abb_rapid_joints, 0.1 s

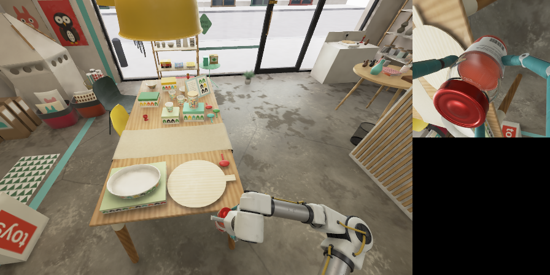R joints 103 56 -69 132 -93 94 120, 456 -129 977, 41 12 -90, -67 71 -21, 70, tips 0 -46 199, 37 19 199, -33 16 199. Torso joints 240. Base. Head -7 43. Camera 186 -18 1767, 72 -8 -69, -12 -99 0
MoveAbsJ [103.0,55.9,-69.2,132.5,-93.5,94.1,120.0], vmax, fine, tool0;
g_MoveTo 70.0;
Set_thumb [0.0,-45.5,198.6];
Set_index [36.7,19.5,198.8];
Set_middle [-33.5,16.1,198.7];
Set_torso [239.9];
Set_base [0.0,0.0,0.0];
Set_head [-6.9,43.5];

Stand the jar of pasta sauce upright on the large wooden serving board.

MoveAbsJ [103.3,55.8,-69.1,132.6,-93.3,94.3,120.2], vmax, fine, tool0;
g_MoveTo 55.0;
Set_thumb [1.0,-3.5,189.2];
Set_index [-5.5,-18.4,178.8];
Set_middle [-3.3,-12.7,185.7];
Set_base [36.7,3.5,0.1];
